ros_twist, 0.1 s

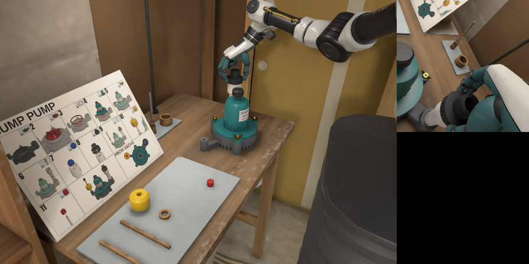R 476 -581 987, 0 0 -100, 85 52 0, 51, tips 15 11 124, 24 77 125, 7 77 126, -10 42 56, -22 41 51. Base. Camera 175 446 1410, 34 -78 -52, -92 -40 0

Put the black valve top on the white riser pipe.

twist: {linear: {x: -0.004, y: -0.003, z: 0.001}, angular: {x: 0.00, y: 0.01, z: -1.08}}
gripper: {position: 0.036}
thumb: {thumb_x: 0.000, thumb_y: 0.000, thumb_z: 0.000}
index: {index_x: 0.000, index_y: 0.000, index_z: 0.000}
middle: {middle_x: 0.000, middle_y: 0.000, middle_z: 0.000}
ring: {ring_x: 0.000, ring_y: 0.000, ring_z: 0.000}
little: {little_x: 0.000, little_y: 0.000, little_z: 0.000}
cmd_vel: {linear: {x: 0.001, y: 0.001}, angular: {z: 0.01}}
